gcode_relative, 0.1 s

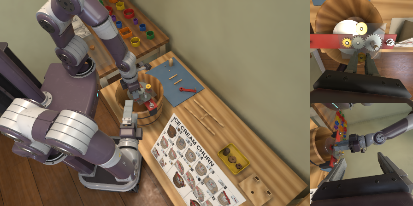R 331 -36 391, -6 100 0, 0 0 100, 94. L 299 122 263, -1 0 -100, 46 -89 0, 24. Base. Camera 504 -405 1078, -11 50 -86, 99 9 -8

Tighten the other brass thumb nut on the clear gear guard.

T2 G91 G1 X0.0 Y-0.6 Z0.9 A0.0 B0.1 C-9.7 S0.0
